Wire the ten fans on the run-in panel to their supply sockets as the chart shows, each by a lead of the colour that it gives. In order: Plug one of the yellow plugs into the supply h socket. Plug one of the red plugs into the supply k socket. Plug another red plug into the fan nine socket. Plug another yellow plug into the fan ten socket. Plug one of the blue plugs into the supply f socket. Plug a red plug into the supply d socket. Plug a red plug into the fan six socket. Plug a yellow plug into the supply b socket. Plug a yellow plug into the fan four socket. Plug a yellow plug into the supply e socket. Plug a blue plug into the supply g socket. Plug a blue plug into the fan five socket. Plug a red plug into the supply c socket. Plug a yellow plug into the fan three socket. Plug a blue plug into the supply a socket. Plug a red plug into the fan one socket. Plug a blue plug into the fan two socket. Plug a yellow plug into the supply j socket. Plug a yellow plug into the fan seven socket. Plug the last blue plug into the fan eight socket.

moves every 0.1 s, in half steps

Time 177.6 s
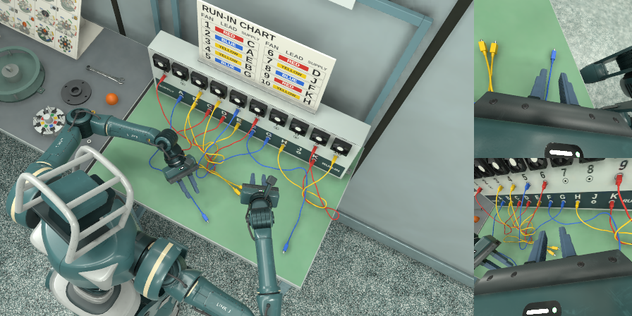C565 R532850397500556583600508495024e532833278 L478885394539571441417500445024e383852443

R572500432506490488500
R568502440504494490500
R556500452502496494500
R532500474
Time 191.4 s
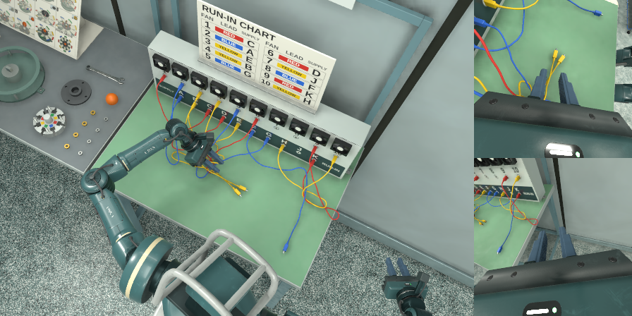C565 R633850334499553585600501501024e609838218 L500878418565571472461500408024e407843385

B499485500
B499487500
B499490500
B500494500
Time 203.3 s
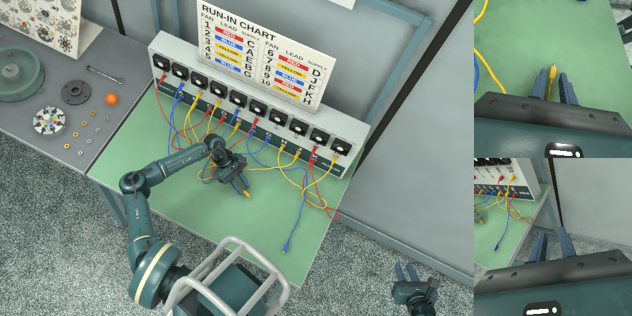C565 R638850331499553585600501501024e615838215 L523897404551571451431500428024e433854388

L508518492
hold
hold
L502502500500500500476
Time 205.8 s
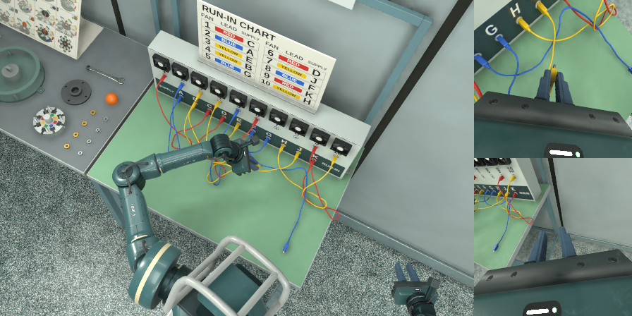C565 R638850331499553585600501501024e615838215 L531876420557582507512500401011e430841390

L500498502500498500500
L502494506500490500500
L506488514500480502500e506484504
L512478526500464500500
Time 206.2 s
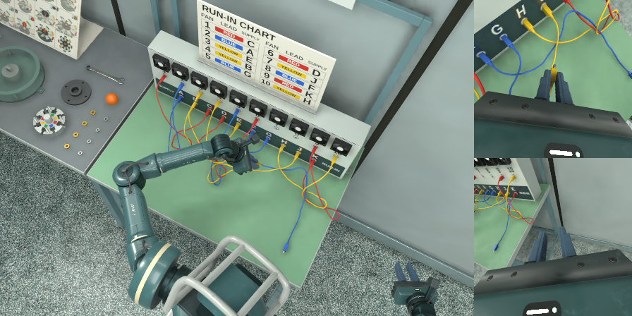C565 R638850331499553585600501501024e615838215 L531875421556582511519500402011e431839390

L518472536500452496500
L518472536502448492500
L518470536506448490500
L518468536508448490500
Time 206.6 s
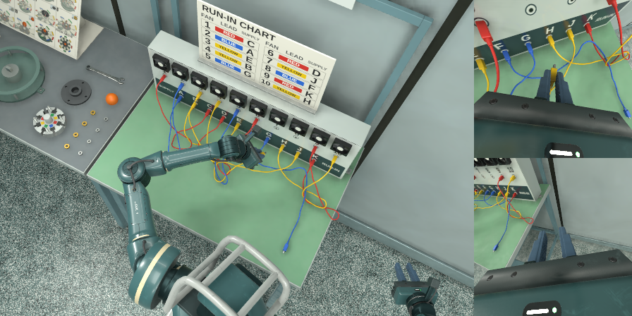C565 R638850331499553585600501501024e615838215 L535869429551579532553500415011e435836392

L520468534510448488500
L520474530510448490500
L522482528510450492500
L526492536508456494500
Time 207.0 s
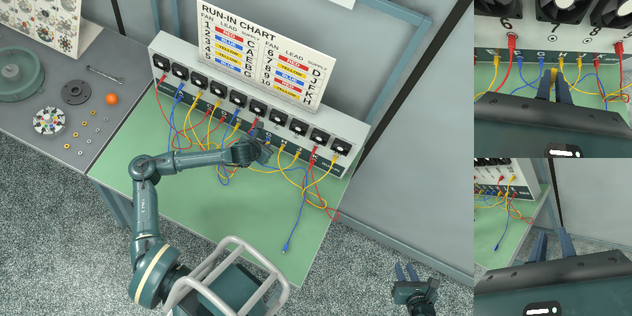C565 R638850331499553585600501501024e615838215 L539863436540573555581500441011e444835394

L526502544506466496500
L520506540502480498500
L512504528
L506500514
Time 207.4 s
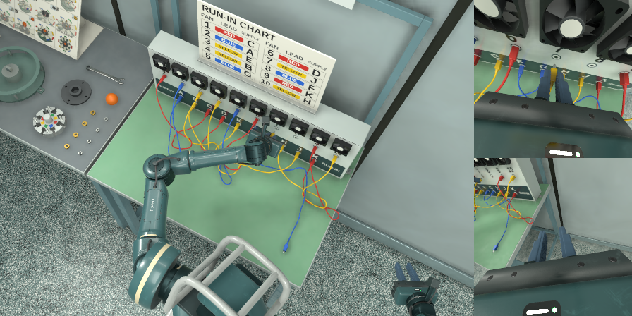C565 R638850331499553585600501501024e615838215 L543864443531571563590500456011e454835395

hold
hold
hold
L504500504
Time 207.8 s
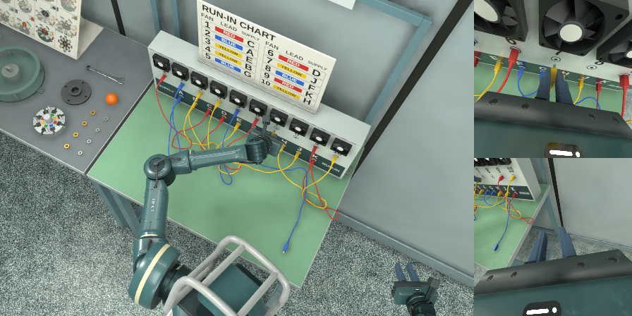C565 R638850331499553585600501501024e615838215 L544864444532571563589500455011e454835395

L506500510
L510500514
L510498516
L508498516
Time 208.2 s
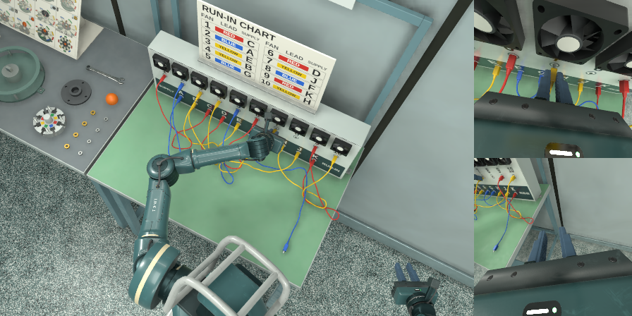C565 R638850331499553585600501501024e615838215 L545864447531571563590500455011e456835395

L510500516
L510500518
L510500516
L508500512
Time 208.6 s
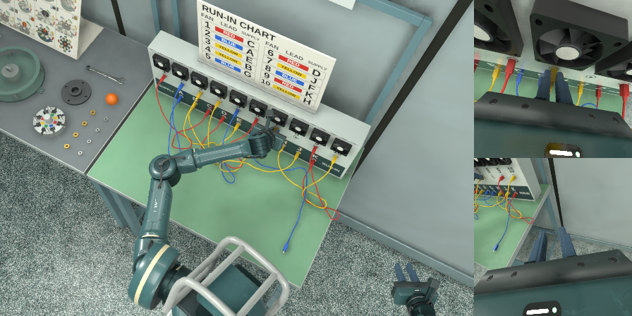C565 R638850331499553585600501501024e615838215 L546864449531572562590500456011e458835395

L506500510
L504500506
L502500500
L502500500
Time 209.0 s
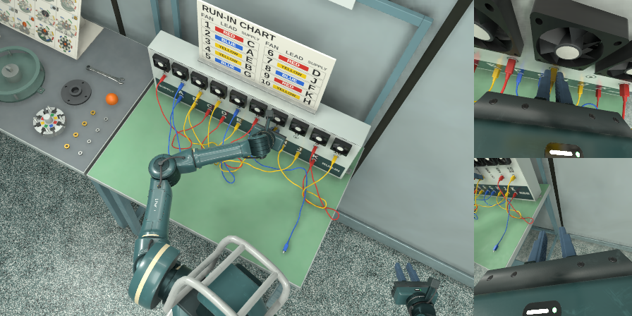C565 R638850331499553585600501501024e615838215 L546864449531571563590500456011e458835395

L502500500
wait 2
L502500500502502498514
L502500500502502498513
L502500500500500500500
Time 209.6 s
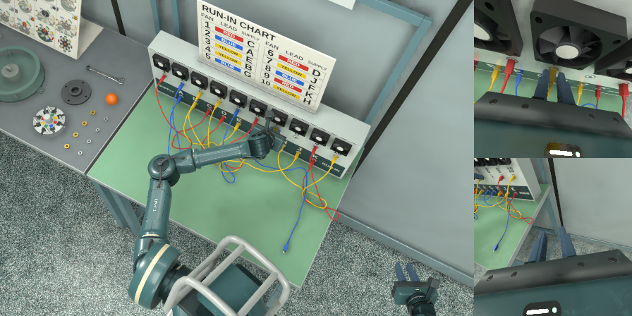C565 R638850331499553585600501501024e615838215 L546864449532570563589500455020e457835395

hold
L498496494
L494486484
L494478468500508500500e480484502
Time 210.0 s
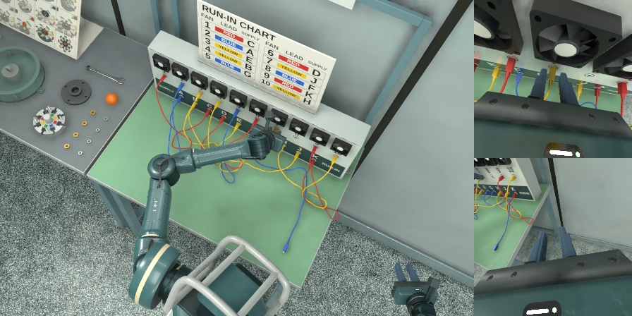C565 R638850331499553585600501501024e615838215 L546862447532571563589500455024e457835395

L498476448500522500500
L502480438500536500500
L508490438500548500500
L514502444500554500500
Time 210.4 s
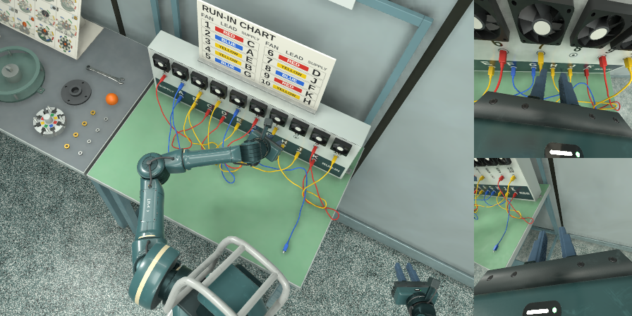C565 R638850331499553585600501501024e615839215 L546858437544570556579500439024e448833395

L516504448500556500500
L518506448498556500500
L518506446498556500500
L518510446500558500500
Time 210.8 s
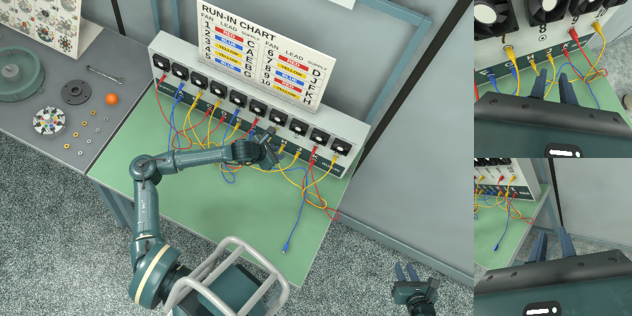C565 R638850331499553585600501501024e615839215 L550860424564571530543500410024e443836394

L516514446500558500500
L516514448500556500500
L516514448500556500500
L516514448500556500500
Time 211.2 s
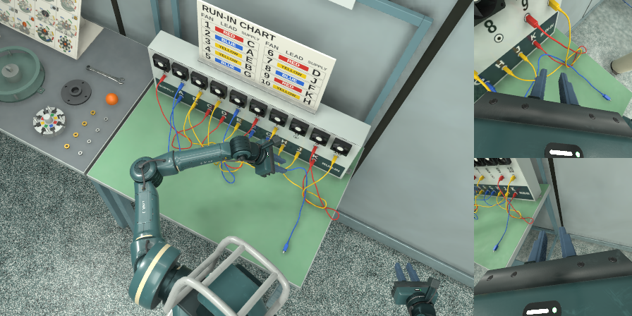C565 R638850331499553585600501501024e615839215 L554862413571571502502500400024e444839394

L514518446500556500500
L514518448500556500500
L514518448500558500500
L514516448500558500500
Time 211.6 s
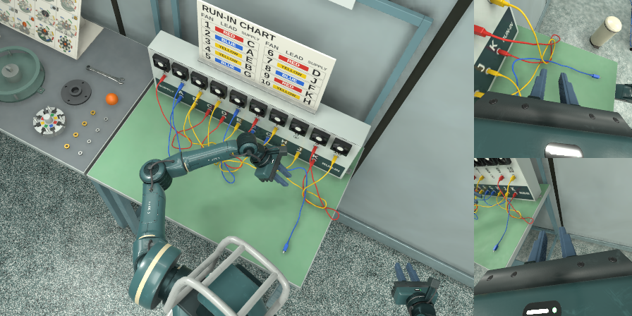C565 R638850331499553585600501501024e615839215 L557866401565571472461500408024e451843394

L510518448500556500500
L508518448500556500500
L508518450500556500500
L508520452500556500500
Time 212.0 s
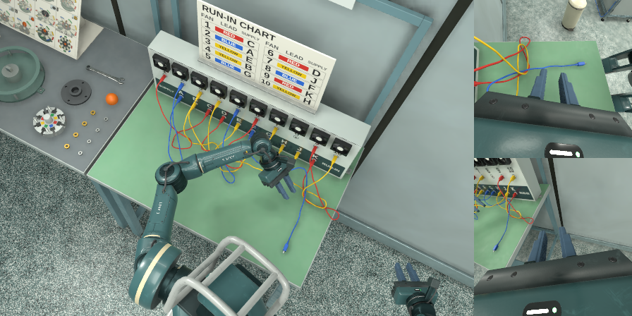C565 R638850331499553585600501501024e615839215 L559869392551570450431500428024e464846393

L506522454500556500500
L504522454502556500500
L504522456502556500500
L506522458500556500500
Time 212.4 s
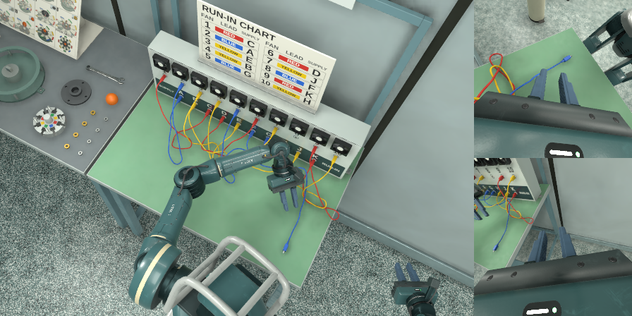C565 R638850331499553585600501501024e615839215 L560875380523571433405500468024e478846390

L506522458500556500500
L504522460500556500500
L500524462500554500500
L500530462502548500500
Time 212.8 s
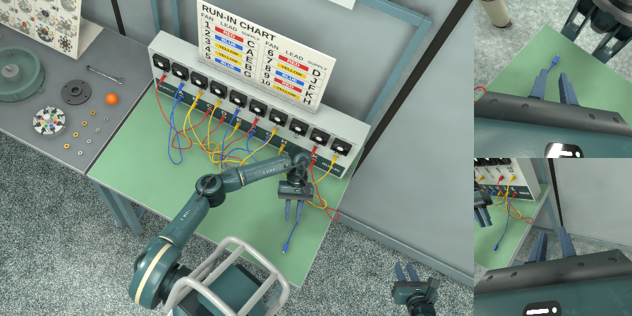C565 R638850331499553585600501501024e615839215 L561879372494570429400500509024e495844382

L502538464502538500500e548492468
L502532472500524500500e530492478
L500516486e512496492
L500506498
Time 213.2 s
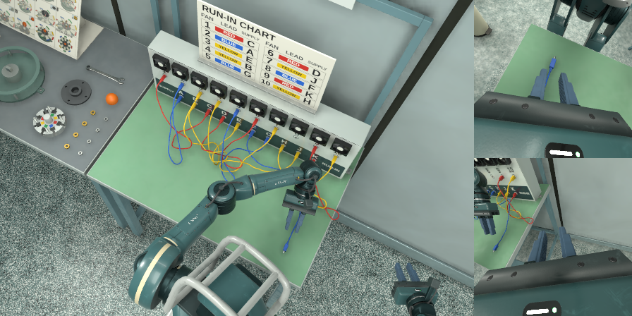C565 R638850331499553585600501501024e615838215 L562885366480570432404500528024e502843378

hold
hold
L496514480500498500505
L490530462500496500500
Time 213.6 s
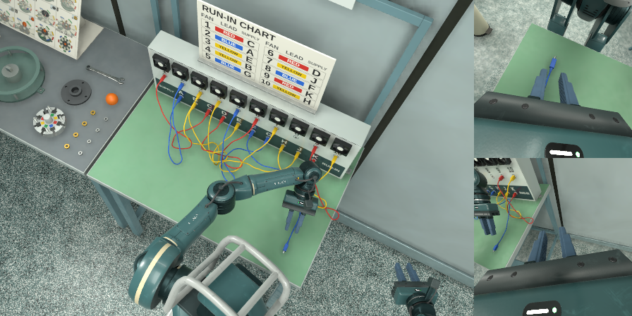C565 R638850331499553585600501501024e615838215 L561887365481571432404500527024e500844378

L486540456500496500500
L488542460500496500497
L492540470
L496532480
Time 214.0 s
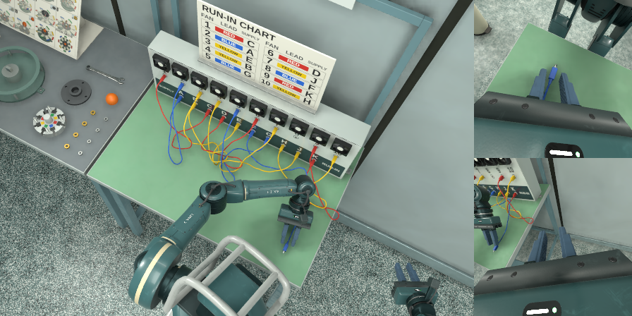C565 R638850331499553585600501501024e615838215 L559895356482571431403500525026e495851380

L498522486
L498514490500500500474
hold
hold
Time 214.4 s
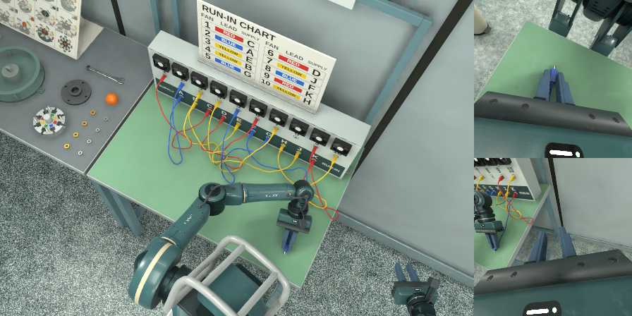C565 R638850331499553585600501501024e615838215 L559899354482571431403500525012e494853380

hold
L500500502
L500488506
L500474510500496500500
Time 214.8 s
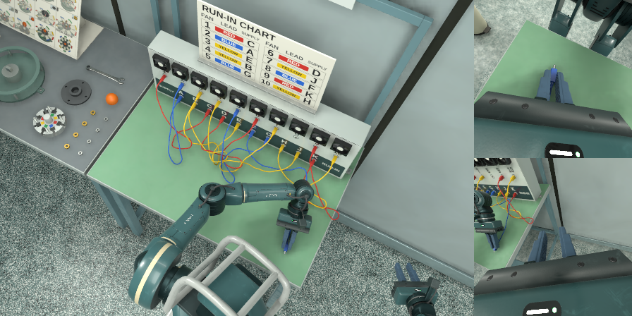C565 R638850331499553585600501501024e615838215 L559898355482571431403500525011e494853380

L502460518500480500500
L502456528500464500500
L504460534500454500500
L506466532500450500500
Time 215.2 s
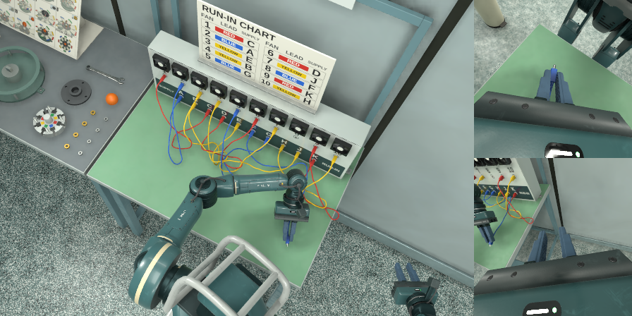C565 R638850331499553585600501501024e615838215 L559889360498571430400500502011e486850385

L506472532500448500500
L504474534500448500500
L502476536498448500500e436492522
L504476538498448500500
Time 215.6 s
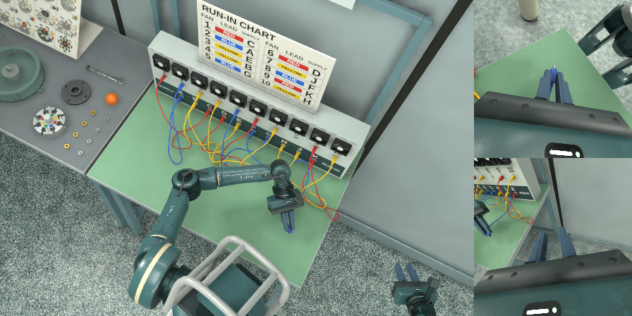C565 R638850331499553585600501501024e615838215 L560884366522571433405500468011e472849390

L504476540500448500500
L504478538500450498500
L500482532500458498500
L500488524500470500500
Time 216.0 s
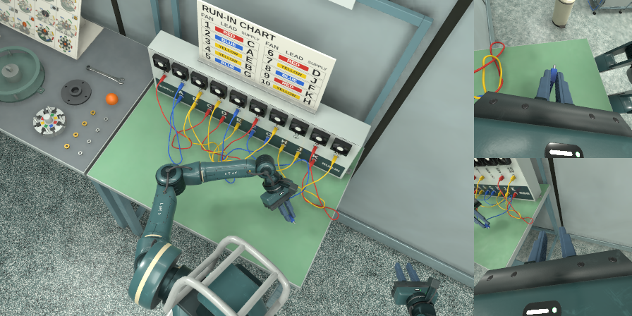C565 R638850331499553585600501501024e615838215 L560879375547571447426500433011e460847393

L500494514500484500500
hold
hold
hold
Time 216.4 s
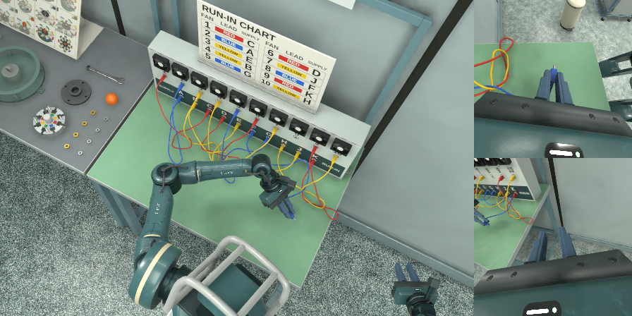C565 R638850331499553585600501501024e615838215 L560878377551570451431500428011e458847393

L500496508500490500500
L498490518500478502500
L496486530500464502500
L498484540500454500500
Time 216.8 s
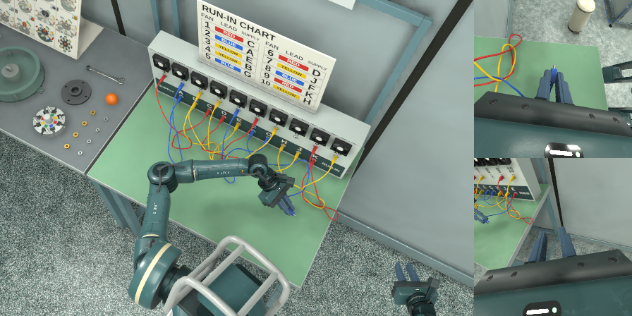C565 R638850331499553585600501501024e615838215 L560876380557571459443499418011e454845393

L498482546500450498500
L498482548500448500500
L498484550500448500500
L498486550500448500500
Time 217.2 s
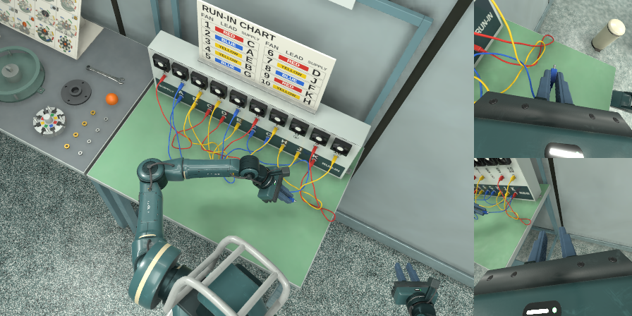C565 R638850331499553585600501501024e615838215 L559873391569571484477500403011e447841394

L496486550500448500500
L496484550500448500500
L496484548500448500500
L496484548500446500500e508480502
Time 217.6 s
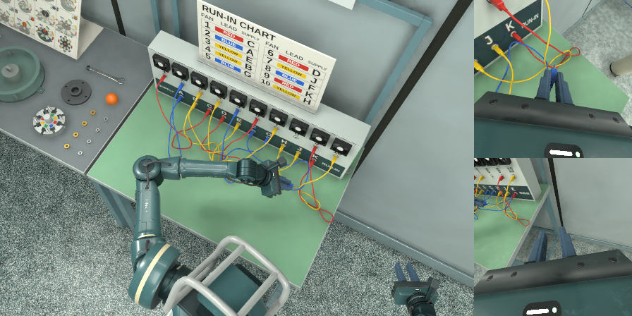C565 R638850331499553585600501501024e615838215 L558869401570571511515500401011e445836394

L496486546500446500500e516482502
Re500502500 L498488546500448500500e524486504
L498490546500448500500
L498488548500448500500
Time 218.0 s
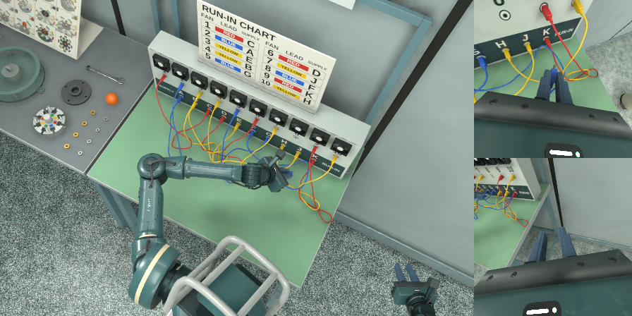C565 R638850331499553585600501501024e615838215 L558867411560571537552500415011e450834395

L498486550500448500500
L498490550500446500500
L502492554500448500500
L504492560500452500500
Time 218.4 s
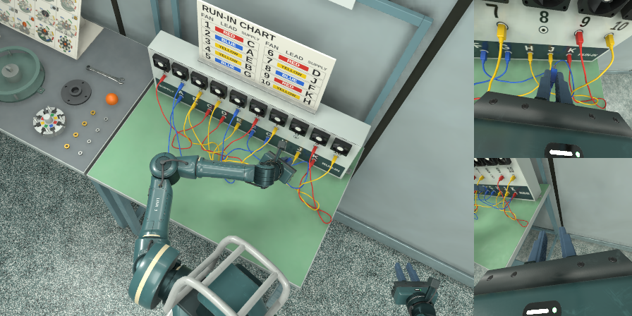C565 R638850331499553585600501501024e615838215 L558864422542571557581499441011e460832395

L510494562500466500500
L516496560500482500500
L516498548
L512500532
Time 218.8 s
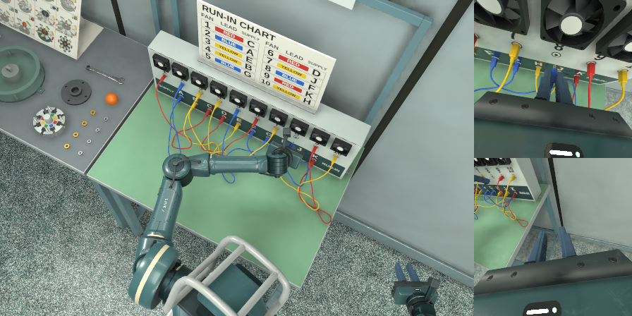C565 R638850331499553585600501501024e615838215 L560864434532571563590499456011e468831394

L508502514
hold
L500500500
hold
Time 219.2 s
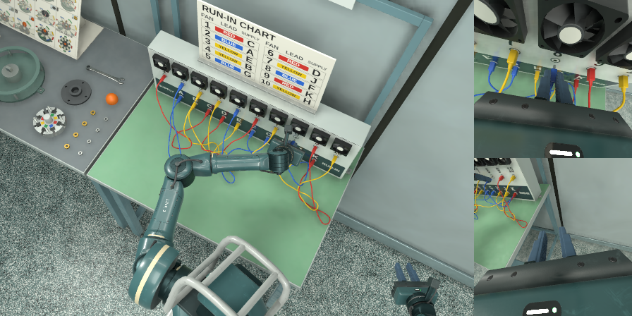C565 R638850331499553585600501501024e615838215 L561864436532571563589499455011e469832393

hold
L502498504502500502500
L502498508
L506498512
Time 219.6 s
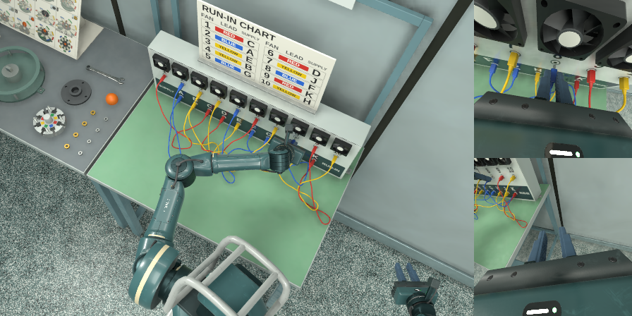C565 R638850331499553585600501501024e615838215 L561864437531571563589500455011e470831393

L508500514
L508500514
L508498516
L508498516
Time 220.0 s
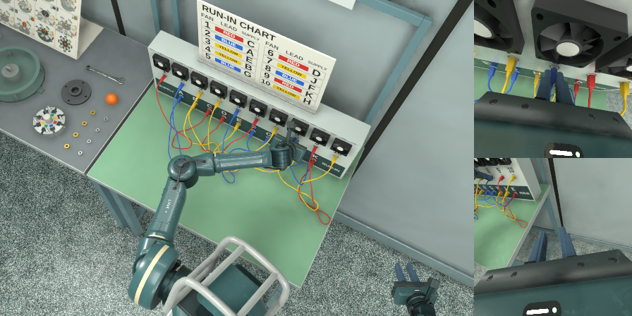C565 R638850331499553585600501501024e615838215 L563864439531571563589500455011e472831393

L508500516
hold
hold
L500500502
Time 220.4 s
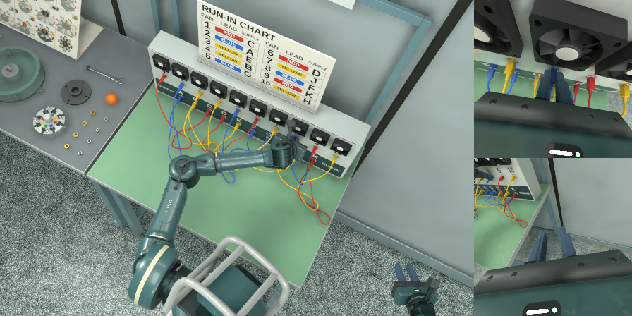C565 R638850331499553585600501501024e615838215 L563864440531571563589501455011e473831393

L498498498
L498498496
L498498496
hold
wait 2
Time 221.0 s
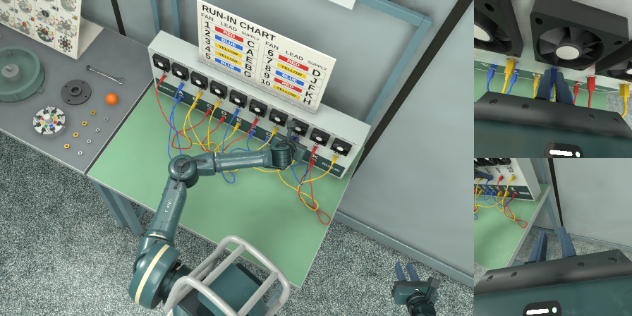C565 R638850331499553585600501501024e615838215 L563864440532570563589500455011e472831393

L498498496500500500515
L498498496500500500513e498490502
Le498490500
hold
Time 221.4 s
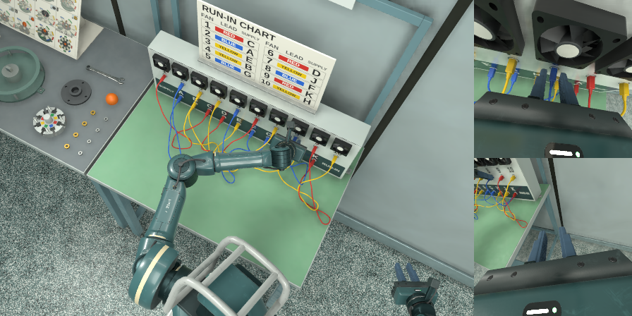C565 R638850331499553585600501501024e615838215 L563863440532570564589500455024e472830393

L496496496
L490488488
L476478480498502500500
L458468472498506500500
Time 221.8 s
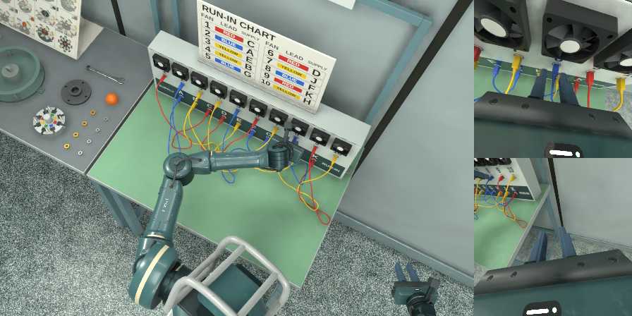C565 R638850331499553585600501501024e615838215 L559860437532571563589500454024e469829394

L436466468496512502500
L416470468490518506500
L406476472488524508500
L400482476492526508500
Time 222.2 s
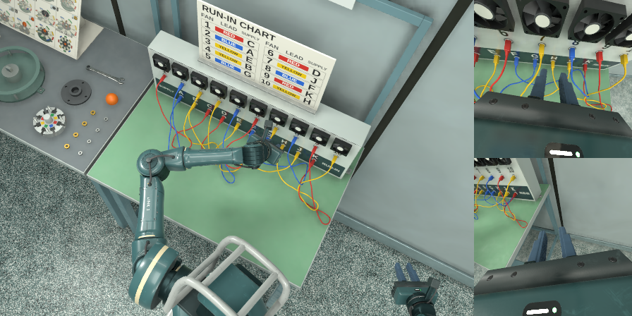C565 R638850331499553585600501501024e615838215 L541854430538575553581500442024e450827395

L398486480498526502500
L398486486508526492500
L398486490516526482500
L400484492522526476500
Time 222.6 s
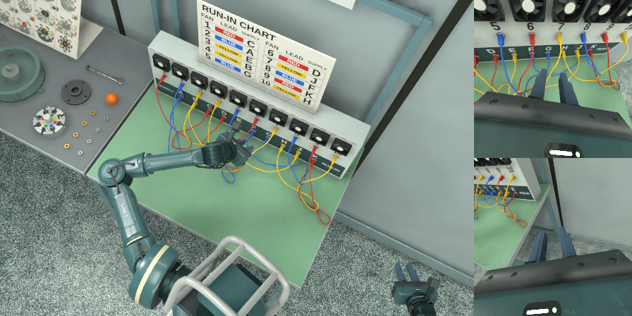C565 R638850331499553585600501501024e615838215 L519851427554567551569500427024e422829388

L402484492522522476500
L404488492518518480500
L400492492510514486500
L396494494504508492500
